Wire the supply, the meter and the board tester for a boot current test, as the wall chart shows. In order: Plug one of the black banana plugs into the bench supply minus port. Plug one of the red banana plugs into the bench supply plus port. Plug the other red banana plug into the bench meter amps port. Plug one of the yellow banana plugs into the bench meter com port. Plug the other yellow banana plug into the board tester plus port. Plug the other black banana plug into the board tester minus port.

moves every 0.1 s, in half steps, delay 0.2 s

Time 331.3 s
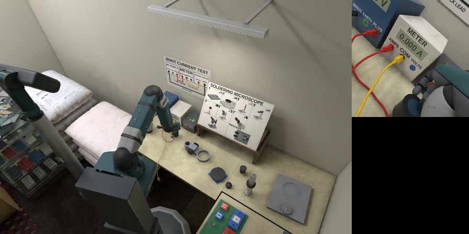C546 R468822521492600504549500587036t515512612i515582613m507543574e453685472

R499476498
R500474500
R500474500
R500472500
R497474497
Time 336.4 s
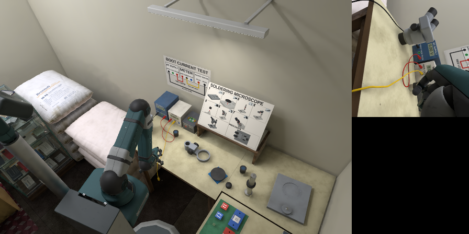C546 R447812461547585523480485597036t515512612i515582613m507543574e439683445

R473520481506480479500
R471524482506478479500
R473526484506480479500
R474528485506480479500
R474530485507480478500
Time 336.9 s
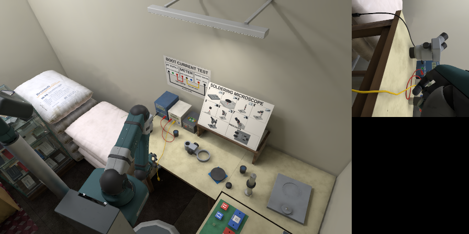C546 R440816457556575535462487591036t515512612i515582613m507543574e435698451

R477534489507480478500
R480540489507482478500
R481548493509482476500
R483556493509484476500
R485568495507484478500
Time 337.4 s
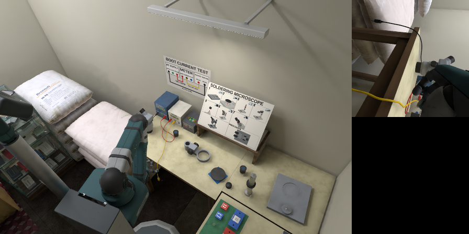C546 R434825454563559551443492581036t515512612i515582613m507543574e429717454

R488576495506486479500
R492572497507490483500
R495560497505492488500
R496544498502496490500
R499530498500498494500
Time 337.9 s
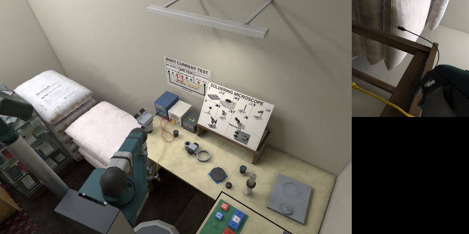C546 R431842454566543562433498574036t515512612i515582613m507543574e424741451

R499516498
R500506500500500500500
hold
hold
hold
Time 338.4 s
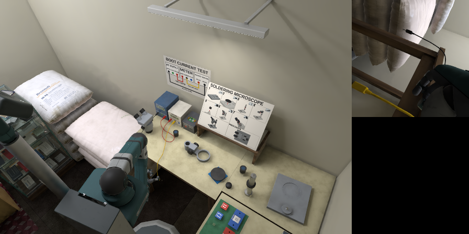C546 R431848454567540563431500573036t515512612i515582613m507543574e423748448

R498504501t501510494i501495495
R498512501
R500520503t501503495i501495496
R501524504502500499500t501502499i501496499
R502532506t500499500i500499500
R504538507502500499500t500502500i500498500m500500498
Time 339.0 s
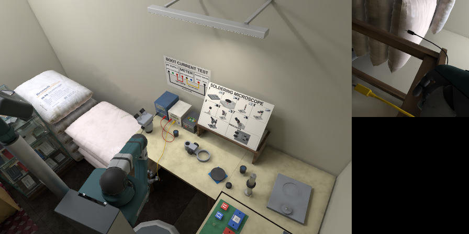C546 R431851454567540563431500573025t516519606i516576607m507543574e423750448

R504542505i500497500m500501500
R503542503502500499500t500501500m500500499
R503540503m500500501
R504538505500500497500i500498500m499500500
R501534504i500499500m500500501
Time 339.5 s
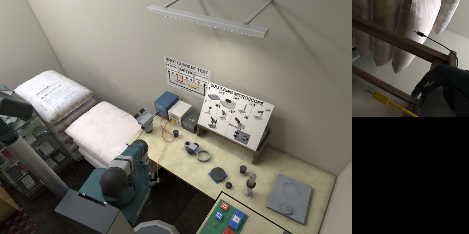C546 R432861455567537564431500573022t516521606i517572608m507544574e423758443

R501530504i500501500
R501522502500500500500i500501500
R500514500
R500508500
R500502500500500500500
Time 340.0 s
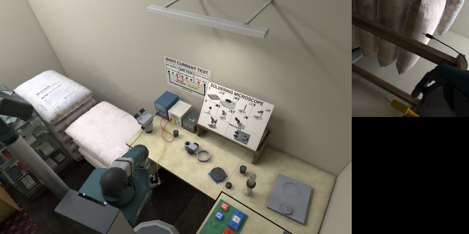C546 R433869456568536564432500573021t516521606i517572608m506543574e423764439

hold
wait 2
R501500502
R500502503
R503502503
R504502505499500498500
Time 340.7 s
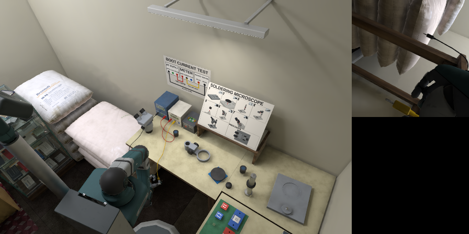C546 R433869456568536564432500573021t516521606i517572608m507543574e423765439

R507504508
R507504508499502498500
R507504505497502500500
R507504505
R504504505499500498500
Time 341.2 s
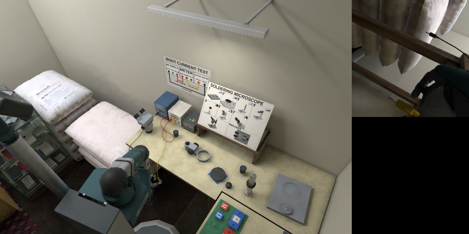C546 R434870458569536563432502573021t516521606i517572608m507543574e423765439

R503502503
R501500502499500498500
hold
hold
hold
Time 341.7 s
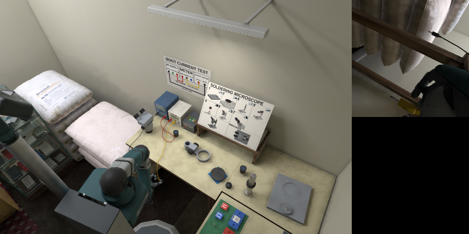C546 R435871459569536562432503574021t516521606i517572608m507543574e424765439

hold
hold
hold
R502500499
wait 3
Rt501505500i500495500
hold
Ri501495500
Ri501495500
Rt500502500i500495500
Rt500502500i500495500
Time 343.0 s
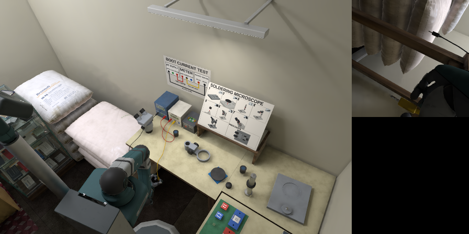C546 R435871459570536562432504574015t517526606i517567608m507543574e424765439

Rt500503500i500495500
Rt501504500i501495500
Rt501504500i501495500
Rt501504500i501495500
Rt500504500i500495500
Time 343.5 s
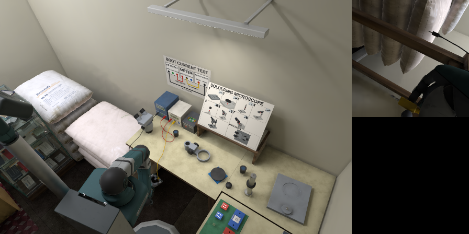C546 R435871459570536562432504574008t517529607i518561608m507543574e424765439

Rt500500499i500499499
Rt500501498i500497497m500500497
Rt500502498i501497497
Rt500504499i501496499m500500497
Ri501496499m500500497
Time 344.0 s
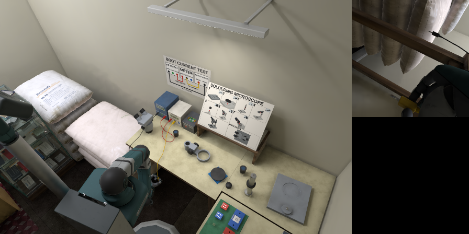C546 R435871459570536562432504574003t518532607i518557608m507543574e424765439

Rt500502499m500500497
Rm500500497
Rm500500497
hold
Rm500500497
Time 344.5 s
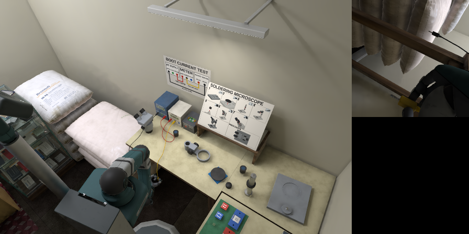C546 R435871459570536562432504574001t518534606i519557608m507544569e424765439

hold
hold
Rt500503499i501493496m500501499
Rt500506497i501491494
Rt501506497m500501499
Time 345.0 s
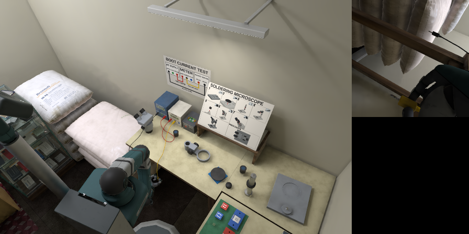C546 R435871459570536562432504574001t518534606i519557608m507544565e424765439

Rt501508497i502490495
Rm500500499
Ri502490495
hold
hold
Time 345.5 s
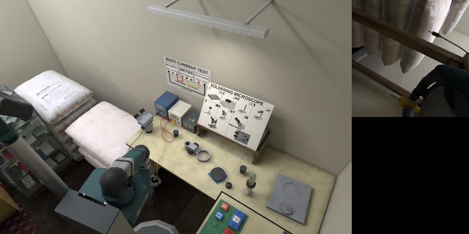C546 R435871459570536562432504574001t518534606i519556608m507545563e424765439

Rt501513494i503486491
Rt502518490i504481487
Ri504481486
Rt502519489
Ri504481486
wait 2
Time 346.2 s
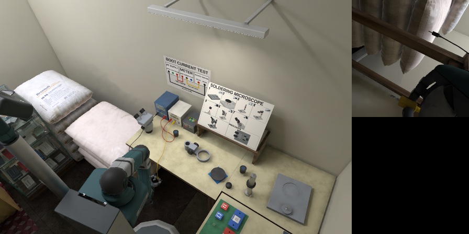C546 R435871459570536562432504574000t518534606i519555608m507545563e424765439

R500490500
R499480498
R497468497500500503500
R499458496500502506500
R499444496498502507500
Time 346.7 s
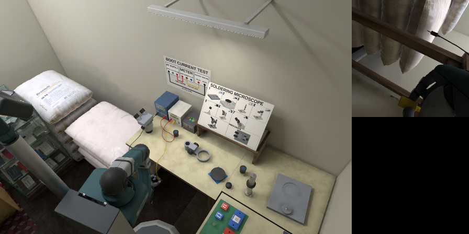C546 R435869459569536562432504574000t517535606i519555608m507545563e424763440

R499434493498504510500
R498430491498504513500
R499430490496506514500
R502430490493510519500
R506434489491512524500
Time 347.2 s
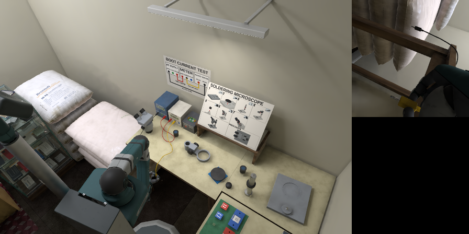C546 R434854457568543560434500575000t517535606i519555608m507545563e425750447

R508440491491514524500
R509448492491516524500
R511454491491516524500
R511458491491518524500
R512462492491518524500
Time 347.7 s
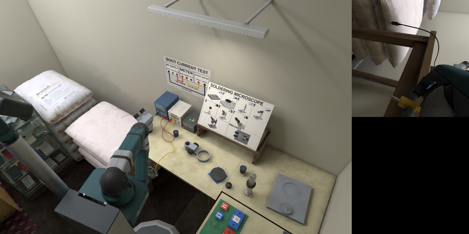C546 R435838454563561548443493582000t517535606i519555608m507545563e429730453

R513464494493518522500
R514468495493520522500
R514470498493520522500t503518491
R514472498494520521500
R516472497494520521500
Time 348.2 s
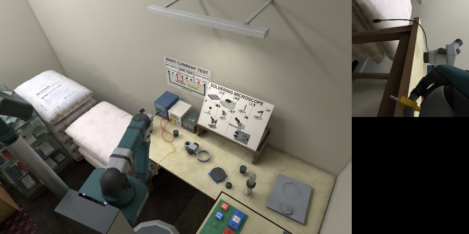C546 R437829451555576533460489591000t517535606i519555608m507545563e434713453

R517474498494522521500
R518476500496522520500
R520478501496522520500
R520478501496524520500
R521478503496524520500
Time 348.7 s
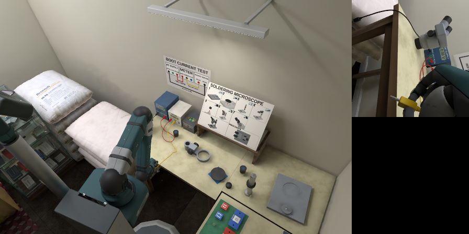C546 R441822450545587520480488597000t517535606i519555608m507545563e438699450

R521480503497524518500
R521482506497524518500
R519484507497524518500
R519486507497524518500t504519490
R518488505497524518500
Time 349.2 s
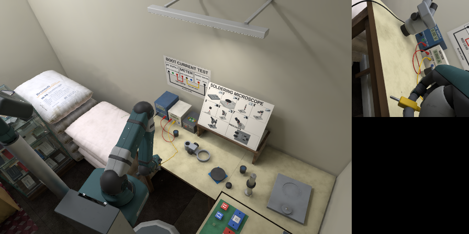C546 R445817451531595510503489599000t517535606i519555608m507545563e443686445

R518488505499524520500
R518488505499524520500
R517488507499524517500
R518490505499524517500
R517492507499524517500
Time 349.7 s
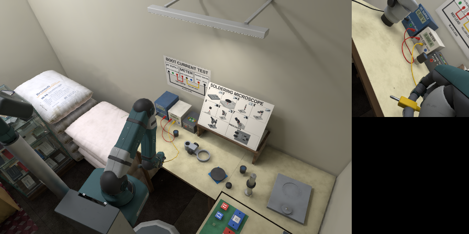C546 R449814452515599503526493596000t517535606i519555608m507545563e446678439

R518492508499526517500
R519492510499526517500
R518492511499526517500
R516492510499524517500
R518494508500526516500
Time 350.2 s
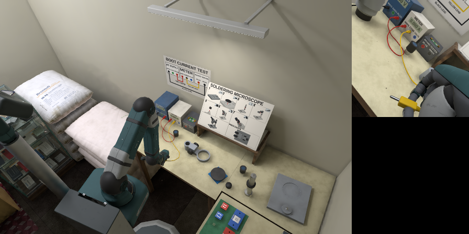C546 R453812454499600501548500588000t517535606i519555608m507545563e448672435

R518494508500526516500
R516496510500526516500
R518496511500526516500
R518494511500526516500
R518494511500526516500
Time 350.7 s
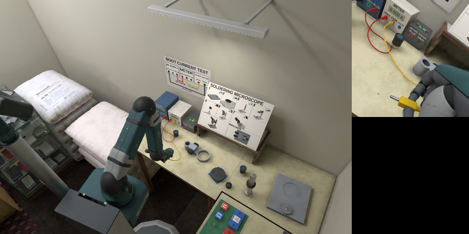C546 R457811457484599503566509575000t517535606i519555608m507545563e449669432

R517494514499526514500
R517496514499526514500
R517498514499526514500
R519498513499526514500
R520496514501526513500
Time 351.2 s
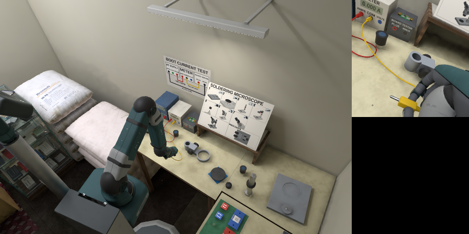C546 R460809460473596507579518559000t517535606i519555608m507545563e450667430

R517496514501528513500
R516498515501528513500
R515500514499524511500
R513500512499520508500
R511498509501514507500
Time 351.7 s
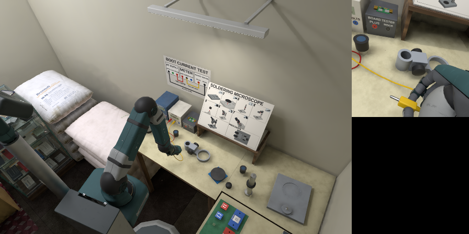C546 R464809465462591517588530536000t517535606i519555608m507545563e451666429

R507498508501510504500
hold
hold
R502500499
hold
